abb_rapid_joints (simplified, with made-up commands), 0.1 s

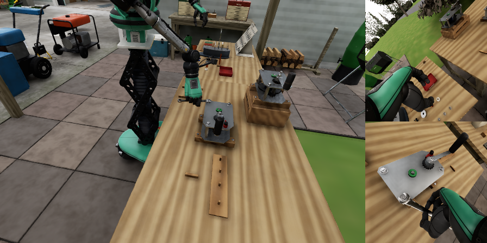R joints 3 104 -42 113 67 -48 116, 314 -476 967, 5 39 -92, 15 -91 -38, 2, tips 18 34 107, 19 56 107, 6 45 63, -10 43 56, -22 42 51. L joints -4 147 -11 135 -41 7 171, 380 251 1173, 0 0 -100, -91 42 0, 36, tips 15 -22 124, 24 -72 125, 7 -73 125, -10 -40 66, -21 -39 60. Torso joints 425. Base. Camera 207 -1237 1447, 5 78 -62, 100 -2 5
T_ROB_R: MoveAbsJ [2.6,103.7,-41.6,113.4,67.0,-48.1,116.4], v10, fine, tool0;
T_ROB_R: g_MoveTo 1.8;
T_ROB_R: Set_thumb [18.0,34.0,106.7];
T_ROB_R: Set_index [18.6,56.3,107.4];
T_ROB_R: Set_middle [6.2,45.4,62.8];
T_ROB_R: Set_ring [-9.9,42.7,55.9];
T_ROB_R: Set_little [-22.0,41.8,51.0];
T_ROB_L: MoveAbsJ [-4.3,146.7,-10.7,134.9,-40.6,7.1,170.9], v10, fine, tool0;
T_ROB_L: g_MoveTo 35.7;
T_ROB_L: Set_thumb [14.6,-21.6,124.3];
T_ROB_L: Set_index [23.6,-71.8,125.4];
T_ROB_L: Set_middle [6.6,-72.7,125.2];
T_ROB_L: Set_ring [-9.9,-40.3,66.1];
T_ROB_L: Set_little [-21.5,-38.9,59.9];
Set_torso [424.7];
Set_base [0.0,0.0,0.0];

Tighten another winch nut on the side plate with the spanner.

T_ROB_R: MoveAbsJ [2.6,103.6,-41.5,113.5,67.0,-48.4,116.9], v10, fine, tool0;
T_ROB_R: g_MoveTo 0.0;
T_ROB_R: Set_thumb [19.2,39.9,103.8];
T_ROB_R: Set_index [19.4,52.6,105.8];
T_ROB_R: Set_middle [6.3,45.4,62.7];
T_ROB_R: Set_ring [-10.1,43.0,56.4];
T_ROB_R: Set_little [-21.7,41.8,51.1];
T_ROB_L: MoveAbsJ [-4.4,146.6,-10.7,134.8,-40.6,7.1,170.9], v10, fine, tool0;
T_ROB_L: g_MoveTo 35.4;
T_ROB_L: Set_thumb [14.7,-21.7,123.9];
T_ROB_L: Set_index [24.1,-71.0,125.2];
T_ROB_L: Set_middle [6.3,-73.4,124.8];
T_ROB_L: Set_ring [-9.9,-40.4,65.8];
T_ROB_L: Set_little [-21.3,-38.9,59.9];
